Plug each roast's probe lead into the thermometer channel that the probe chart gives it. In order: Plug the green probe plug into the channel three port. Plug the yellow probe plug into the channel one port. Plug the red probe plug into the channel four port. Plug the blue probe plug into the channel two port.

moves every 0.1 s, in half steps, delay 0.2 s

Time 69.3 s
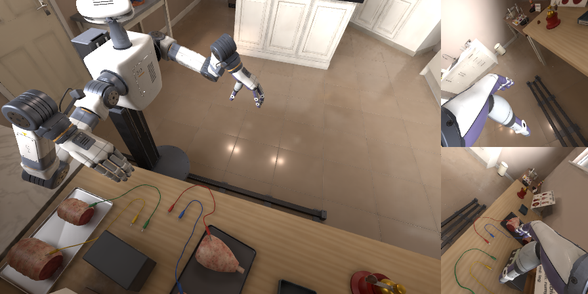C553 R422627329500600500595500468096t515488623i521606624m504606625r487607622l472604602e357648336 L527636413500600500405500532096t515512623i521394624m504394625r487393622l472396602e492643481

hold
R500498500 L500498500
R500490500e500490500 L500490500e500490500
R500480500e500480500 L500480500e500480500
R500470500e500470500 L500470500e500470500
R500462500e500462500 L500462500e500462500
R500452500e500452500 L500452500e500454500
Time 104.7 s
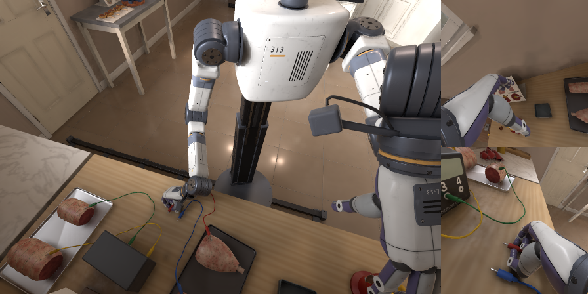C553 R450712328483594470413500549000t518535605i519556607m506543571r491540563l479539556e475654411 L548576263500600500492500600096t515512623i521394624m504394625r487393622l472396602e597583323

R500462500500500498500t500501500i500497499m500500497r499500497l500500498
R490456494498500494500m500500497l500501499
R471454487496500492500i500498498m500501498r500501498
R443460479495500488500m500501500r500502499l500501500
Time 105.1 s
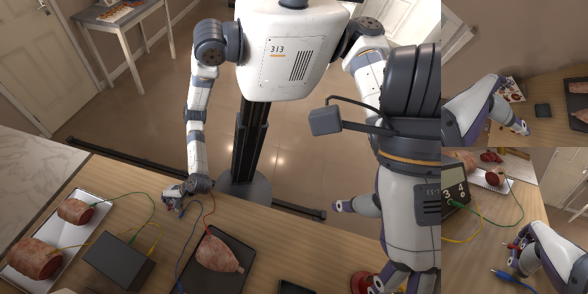C553 R450706328484594470413501549001t518534606i518556608m506544567r490540560l479539554e473653412 L548576263500600500492500600096t515512623i521394624m504394625r487393622l472396602e597583323

R421470470495500486500e453490482
R406484464495498486500e447486474
R402494462495498486500e451486470
R412504464493500486500e461488468
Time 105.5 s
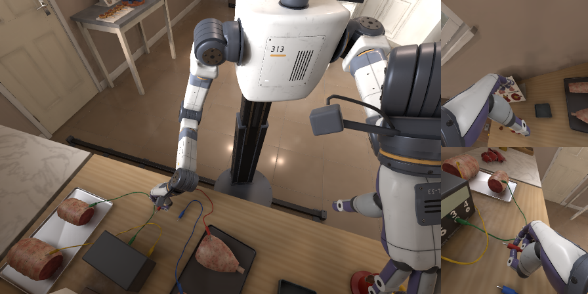C553 R437699323492594466414510549002t518534606i519557608m506544566r490542559l479540553e465651408 L548576264500600500492500600096t515512623i521394624m504394625r487393622l472396602e597583323

R428510463493500488500t500503498i501496498e468490465
R450516464496500490500m500500499r500500499l500501499
R468518467498500494500t500504498i501495498m500500498r500501498
R485514477m500500497l500501498
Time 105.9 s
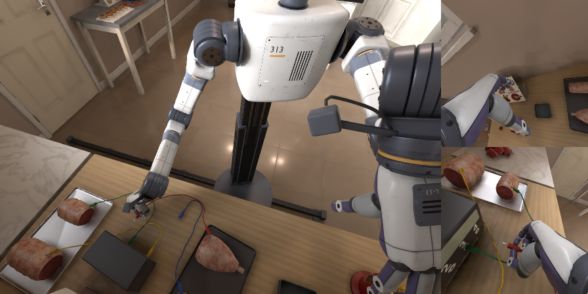C553 R420700315501593463415520548001t518534606i519557607m506545566r490542559l479541553e458649401 L548576264500600500492500600096t515512623i521394624m504394625r487393622l472396602e597583323

R493508486t501505498i501494498
R500502494500500500500t500503498i500496498r499501499
R500500500t500501499i500498499
Rm500500502r500499501l501499501
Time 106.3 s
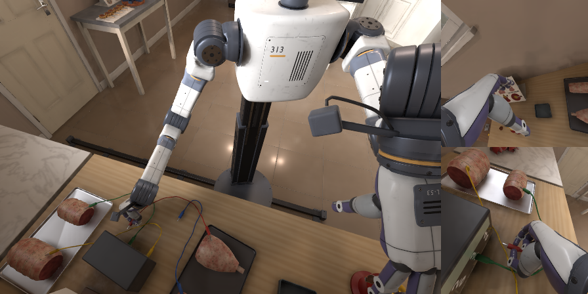C553 R417703310503593462415522548001t518534606i519556608m506545563r490543557l478542551e457648397 L548576263500600500492500600096t515512623i521394624m504394625r487393622l472396602e597583323

Rr500499502l501499502
Rm500500503
hold
hold
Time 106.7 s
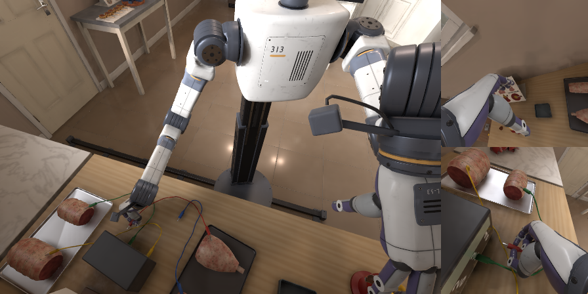C553 R417703310503593462415522548001t518534606i518557608m506544565r490542558l479541553e457648397 L548576263500600500492500600096t515512623i521394624m504394625r487393622l472396602e597583323

R493502486
R487504473498498500500
R484504467
R487502471500498500500
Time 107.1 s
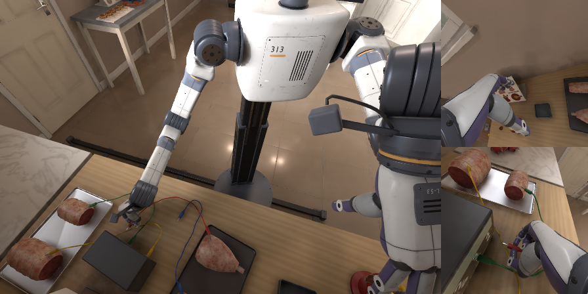C553 R416703308503592462415522547001t518534606i518557608m506544566r490542559l479541553e457648395 L548576264500600500492500600096t515512623i521394624m504394625r487393622l472396602e597583323

R489500474
R491500480
R491500484
R493500486
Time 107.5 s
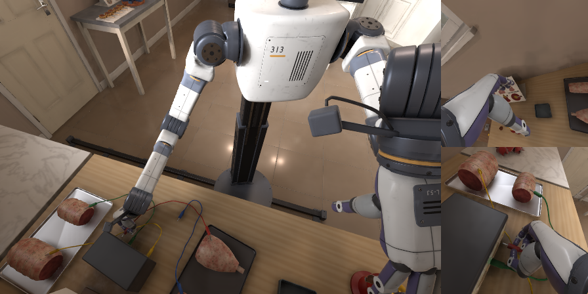C553 R413703302503592462415522547001t518534606i518557608m506544566r490542559l479541553e456647389 L548576263500600500492500600096t515512623i521394624m504394625r487393622l472396602e597583323

R496500490
hold
Rt501502499i501496498
Rm500500499
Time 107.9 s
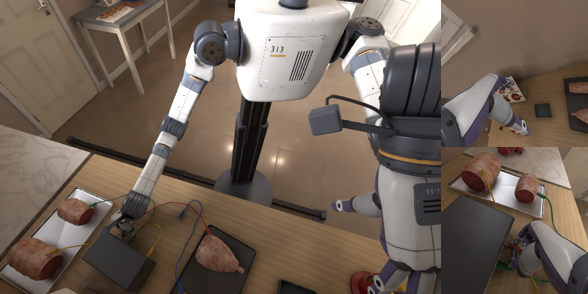C553 R413703300503592462415522547001t517534606i518557608m506544566r490542559l479541553e456647387 L548576264500600500492500600096t515512623i521394624m504394625r487393622l472396602e597583323

Rt501503498i501495497m500500498r500500499l500500499
Rt501504498r500501498l500501498
Rt501506497i501493496l500501499
Rt502513494i503487493
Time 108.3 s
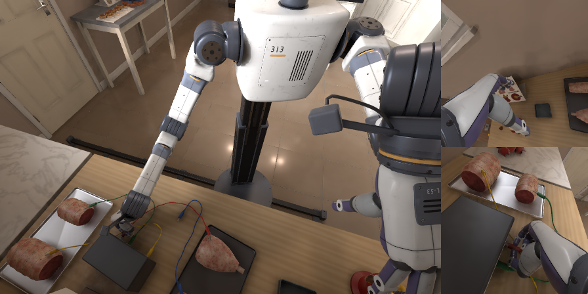C553 R413703300503592462415522547001t518535606i519556607m506544565r490543557l478541552e456647387 L548576264500600500492500600096t515512623i521394624m504394625r487393622l472396602e597583323

Rt502518489i504482488
Rm500500499
Rt502520488i504481487m500501499r500500499l500500499
R496500496m500501499
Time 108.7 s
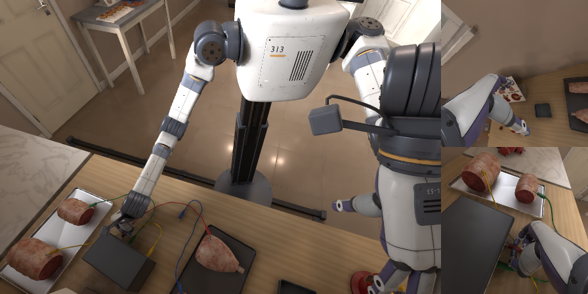C553 R413703300503592462414522547000t518535605i519556607m506544564r490543557l478542552e456647387 L548576264500600500492500600096t515512623i521394624m504394625r487393622l472396602e597583323

R494502492
R494502490
R494500490
R493500488
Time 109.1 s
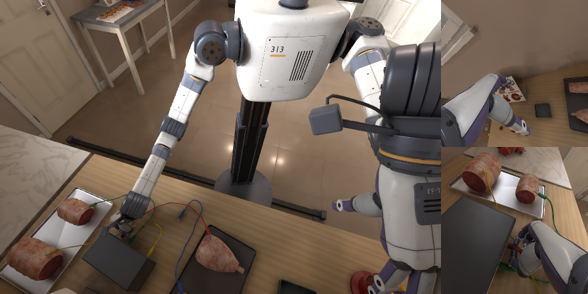C553 R412704300503592462415522547000t517535606i519555608m506545563r490543556l478542551e456647386 L548576264500600500492500600096t515512623i521394624m504394625r487393622l472396602e597583323

R493500486
R493500486
R493500486
R493500484
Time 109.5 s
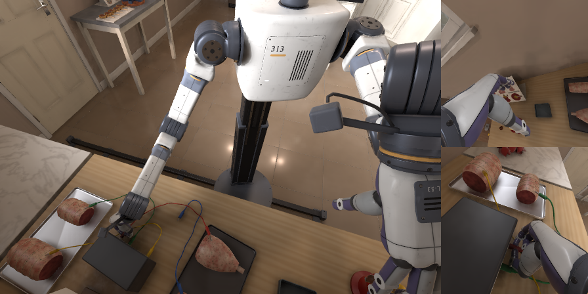C553 R412704299503592462415522547000t515536605i519555608m506545563r490543556l478542551e456647385 L548576264500600500492500600096t515512623i521394624m504394625r487393622l472396602e597583323

R493500482t506519489m500500499
R493500482
R493500482
R493500482
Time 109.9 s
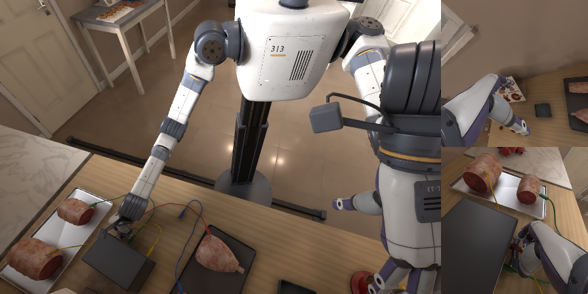C553 R411704298503592462415522547000t516536605i519555608m506545563r490543556l478542551e456646384 L548576264500600500492500600096t515512623i521394624m504394625r487393622l472396602e597583323

R495500486500498500500
hold
hold
R500500494t503510495i502490494
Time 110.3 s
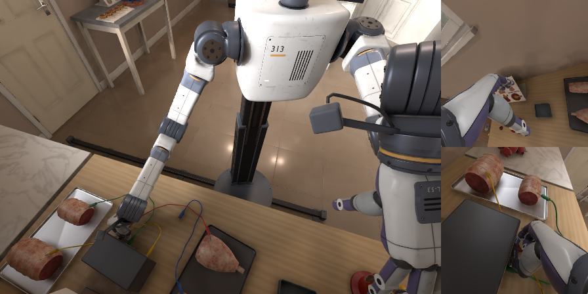C553 R410704297503592462414522547000t516536605i519555608m506545562r490543556l478542551e456646383 L548576264500600500492500600096t515512623i521394624m504394625r487393622l472396602e597583323

R504500498t499500500i500499500
R504500498t499498500i499502500
R502498498t499496500i499503499
R500488502t500492501i499509499m500499503r500499502l500499501e490496504
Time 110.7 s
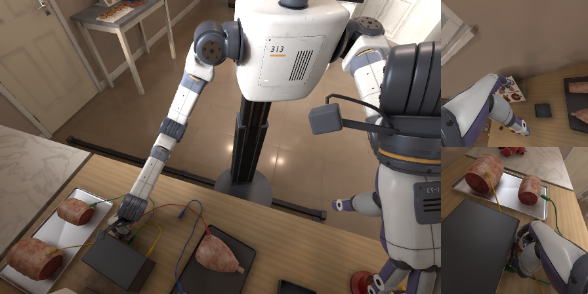C553 R411703297503592462414522546002t516534606i519558608m506545562r490543556l478542551e456646384 L548576264500600500492500600096t515512623i521394624m504394625r487393622l472396602e597583323

R498476508t501492502i499510499m500499506r500498504l501497503
R507470522t501497500i498507500r500499503l500499504
R522470533t501500500i499501501m500500506r500499506l501499503
R548476540502500502500m500500506
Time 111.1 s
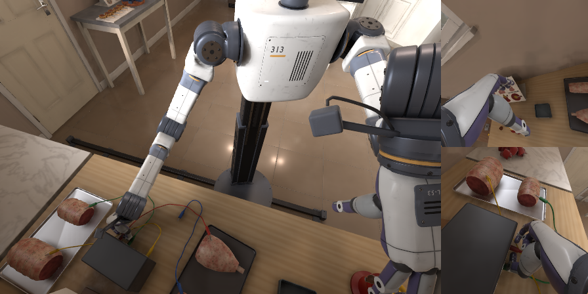C553 R411699299503592462414522546014t517527607i518567607m506544567r490541559l478539554e454646386 L548576263500600500492500600096t515512623i521394624m504394625r487393622l472396602e597583323

R570484539504500506500i500499500r500499505l500501503
R590494538506500508500m500500503r500500502l500500503e532518537
R600498538506502510500r500500502l500500503e537518532
R602502535506502508500e541516528
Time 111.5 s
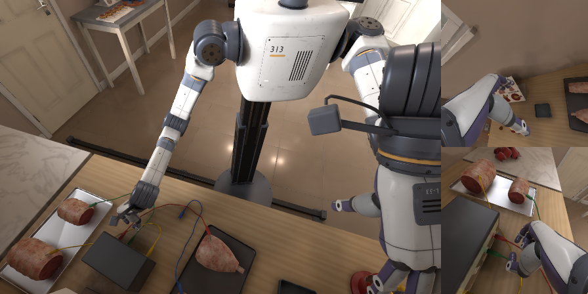C553 R424695308500593464414518547013t517528607i517566608m506544573r490540565l478540557e459649395 L548576264500600500492500600096t515512623i521394624m504394625r487393622l472396602e597583323

R602504533506500508500e545516522
R596508532506500508500l501500501e543516518
R595514530506500508500e545514516
R585520528506500508500
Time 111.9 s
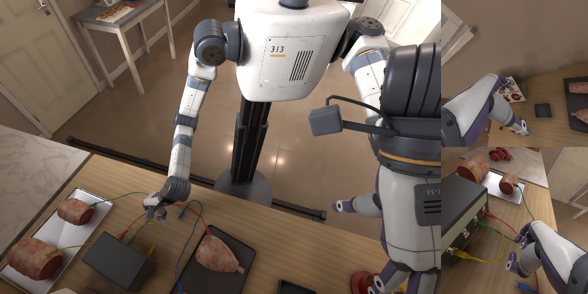C553 R445696315494595468413511548012t517528607i517566608m506544574r490540566l478540559e468653401 L548576264500600500492500600096t515512623i521394624m504394625r487393622l472396602e597583323

R575524525506500508500
R563526521506500506500
R547524514504500506500
R530518509504500504500
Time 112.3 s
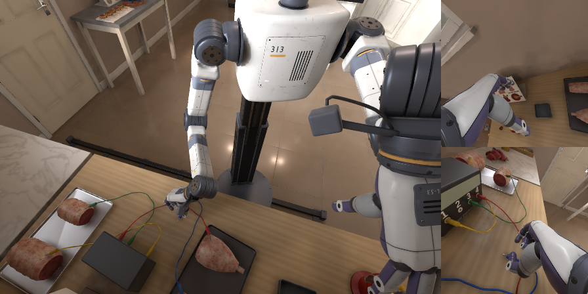C553 R461701320489595472413504549012t517528607i517566608m506544574r490540566l479540559e477655403 L548576263500600500492500600096t515512623i521394624m504394625r487393622l472396602e597583323

R516510503502500504500
R506504500
hold
hold
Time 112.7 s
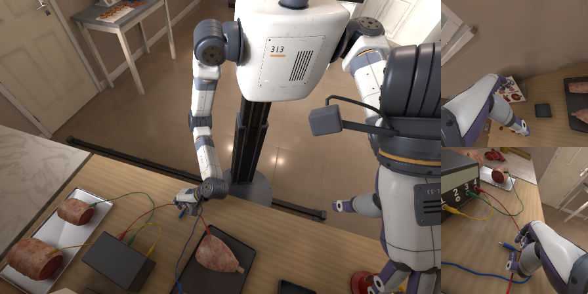C553 R466703322486596474413500549012t517528607i517566608m506544574r490540566l479540559e480655403 L548576263500600500492500600096t515512623i521394624m504394625r487393622l472396602e597583323

hold
R500500500
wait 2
R486522501502502500500
R472540501e486498497
R476542501
R488532501
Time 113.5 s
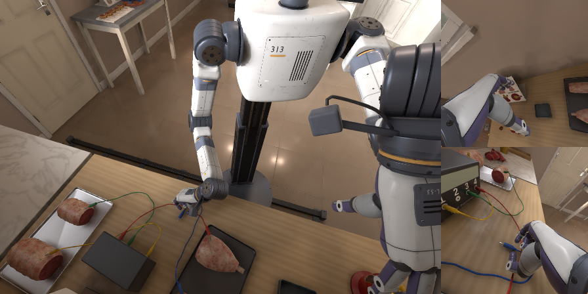C553 R464706322486596475413500549012t517528607i517566608m506544574r490540566l479540559e479655403 L548576264500600500492500600096t515512623i521394624m504394625r487393622l472396602e597583323

R498522500
R500514500
R502508500
hold
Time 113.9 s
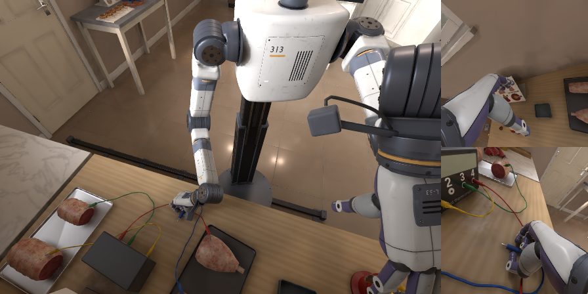C553 R461713322486596475413500549012t517528606i517566608m506544574r490540566l479540559e479655402 L548576263500600500492500600096t515512623i521394624m504394625r487393622l472396602e597583323

hold
hold
Rt500504500i500495500
hold
hold
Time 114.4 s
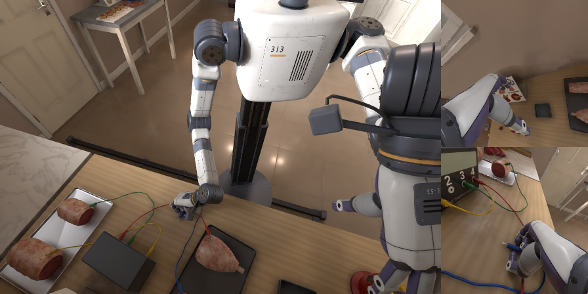C553 R461713322486596475413500549012t517528606i517566607m506544574r490540566l479540559e479655402 L548576264500600500492500600096t515512623i521394624m504394625r487393622l472396602e597583323

Ri501495500
Rt500502500
Rt500498500i501495500
Rt500497500i500496500
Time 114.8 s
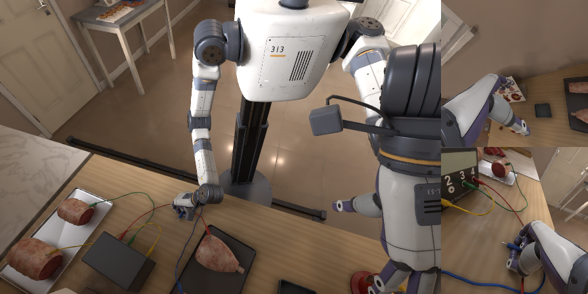C553 R462713322486596475413500549005t518532606i518560608m506544574r490540566l479540559e479655402 L548576264500600500492500600096t515512623i521394624m504394625r487393622l472396602e597583323

Ri500496501
Rt500498501i500496501
Ri501496500
R502498500i500499499
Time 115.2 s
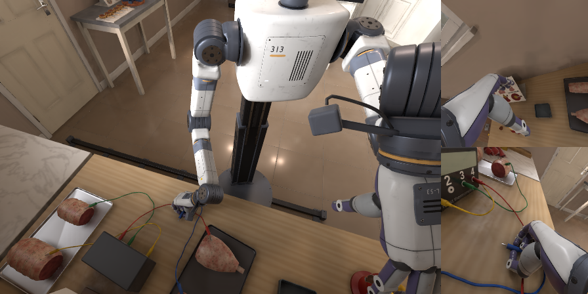C553 R461713322486596475413500549005t518530606i519555608m506544574r490540566l479540559e479655402 L548576264500600500492500600096t515512623i521394624m504394625r487393622l472396602e597583323

R502490498t500504499i500498498m500500499r500500499l500500499
R500478498t500507498i500496497m500500497r500500497l500500497
R498468498t500504499i500497499
R494460496m500500497r500500497
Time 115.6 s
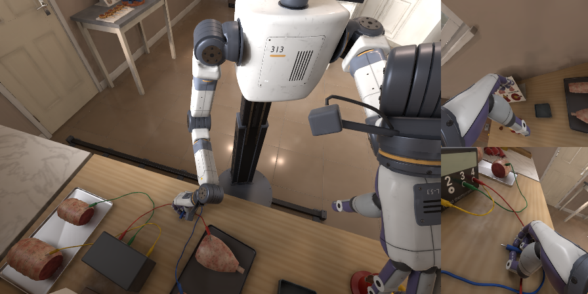C553 R462711321486596475413500549003t518531606i519554607m506544573r490540566l479540559e479655402 L548576263500600500492500600096t515512623i521394624m504394625r487393622l472396602e597583323

R486456491t500502499i501496499m500500497r500500497l500500498
R467458481502500500500m500500497e473494483
R447466470m500500497r500501498l500501498e463492474
R430476461
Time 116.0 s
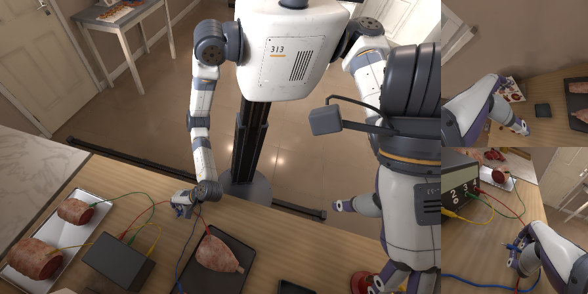C553 R459703320486596475413500549002t518533607i519555609m507544569r490540562l479540556e476655401 L548576264500600500492500600096t515512623i521394624m504394625r487393622l472396602e597583323

R426492459500498498500
R428502457
R438508457t500503498i500494497r500501499
R452512456502500500500i501494497m500500499l500500499
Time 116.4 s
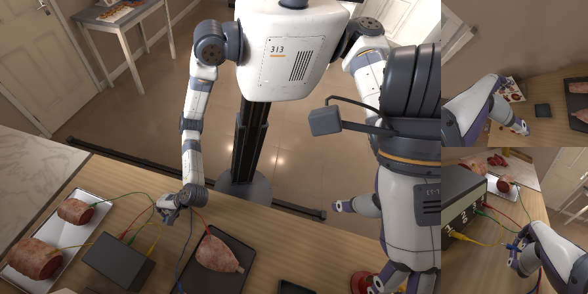C553 R443700311487596476413500548001t518533607i519555609m507544567r490541560l478541554e469653394 L548576263500600500492500600096t515512623i521394624m504394625r487393622l472396602e597583323

R470516461t500504498i501493497m500500498r500501498
R483514473t500504497i501493496m500501497r500501497l500501498
R491510484
Rt500503498i501494497
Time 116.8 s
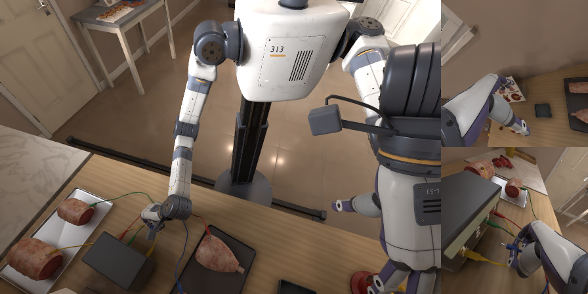C553 R436702304487596477413500549001t518533607i519554609m507544566r490542559l478541553e467651385 L548576263500600500492500600096t515512623i521394624m504394625r487393622l472396602e597583323

R500502498t500502498i501495497m500500501r499500500
R500500500m500499502r500499501l501499501
Rr500499502
hold
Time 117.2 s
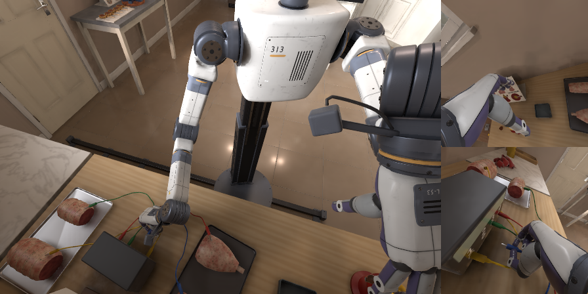C553 R435703303487596477413500548001t518533607i519555609m507545564r490543557l478542552e467651384 L548576264500600500492500600096t515512623i521394624m504394625r487393622l472396602e597583323

hold
hold
R493498484
R485498469498500498500e489492470
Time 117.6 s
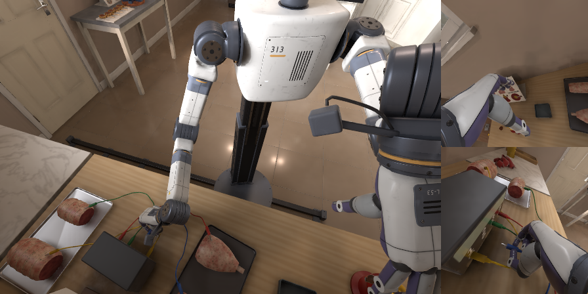C553 R435703303487596477413500548001t518534607i519555609m507544566r490542559l479541553e467651385 L548576263500600500492500600096t515512623i521394624m504394625r487393622l472396602e597583323

R480498461
R482500465
R487500473
R491500480
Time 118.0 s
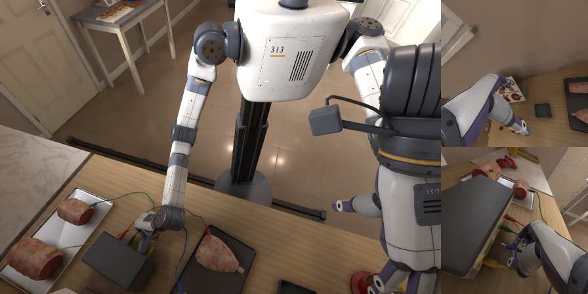C553 R432703296488596476413501549001t518534607i519555609m507544566r490542559l479541553e466649378 L548576263500600500492500600096t515512623i521394624m504394625r487393622l472396602e597583323

R493500484
R493500486
R496500490
hold
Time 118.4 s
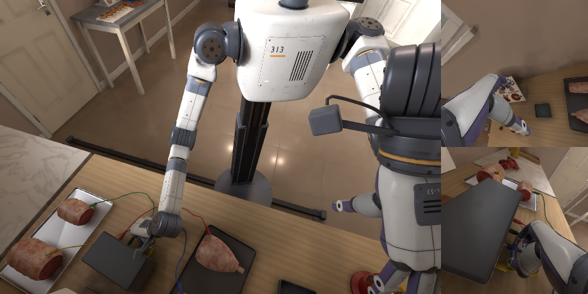C553 R430703292488596476413501549001t517534607i519555609m507544566r490542559l479541553e466648374 L548576264500600500492500600096t515512623i521394624m504394625r487393622l472396602e597583323

Ri501494497m500500501l500500501
Rt500503498i501493496m499500500l500501500
Ri501492496m500501499r500501499l500501499
Rt501504498i502492496m500501498r500501498l500501498
Rt501507496i502489494l500500499
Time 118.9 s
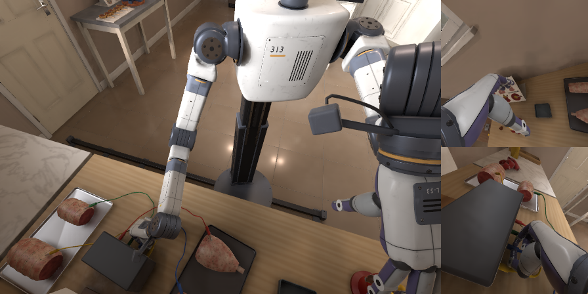C553 R430703292488596476413501548001t517534607i519555609m506544566r490542559l479541553e466648374 L548576264500600500492500600096t515512623i521394624m504394625r487393622l472396602e597583323

Rt502513492i504484489
Rt502519488i503479484
Rm500500499
Rt503519489i504480485r499500499l500500499
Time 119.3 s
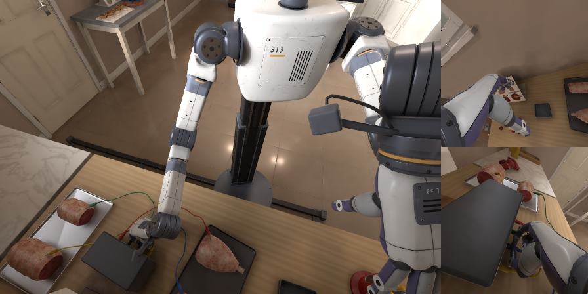C553 R430703292488596476413501549001t517534606i520554609m506545564r490543557l478541552e466648373 L548576264500600500492500600096t515512623i521394624m504394625r487393622l472396602e597583323

R500500498t502514492i503484489m500500498r499501498l500501499
R498500494t501509495i502488492l500501498
R496500492t502510495i503487492l500500499
R496500490t502512493i503485490
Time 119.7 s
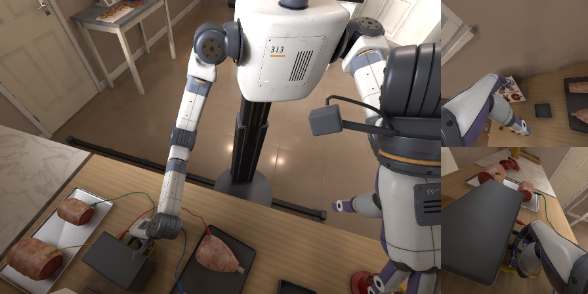C553 R430703291488596476413501548000t517534607i519554609m507545563r490543556l478542551e466648373 L548576264500600500492500600096t515512623i521394624m504394625r487393622l472396602e597583323

R495500488t502515492i503483489
R495500488t503517490i504482487
R495500488t504518489i505480485
R495500486t504520487i505478483l501500501
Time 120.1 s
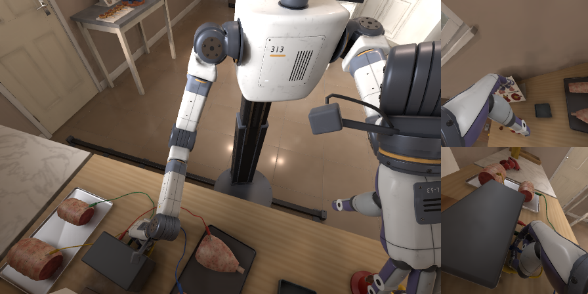C553 R429703290488596476413501548000t516534607i519554609m507545562r489543555l478542550e465648372 L548576264500600500492500600096t515512623i521394624m504394625r487393622l472396602e597583323

R495500486
R495500486m500500501
R495500486
R495500488
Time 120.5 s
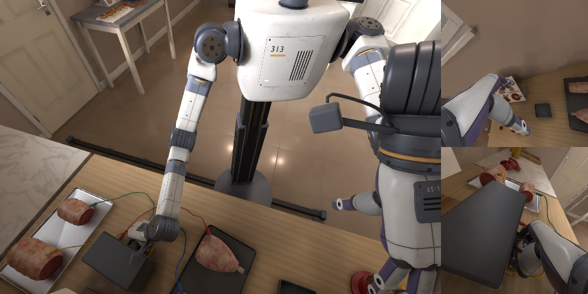C553 R429703289488596476412501548000t516534607i519554609m507545562r489543556l478542551e466647371 L548576264500600500492500600096t515512623i521394624m504394625r487393622l472396602e597583323

R493500486
R493500484
hold
R491500482
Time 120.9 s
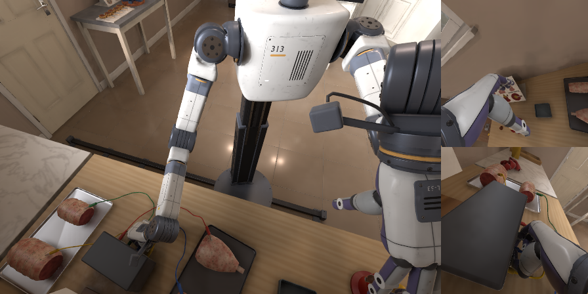C553 R429703289488596476413501548000t516535606i519554609m507545563r489543556l478542551e466647370 L548576264500600500492500600096t515512623i521394624m504394625r487393622l472396602e597583323

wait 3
R491500482
hold
R489498480
R489498478
hold
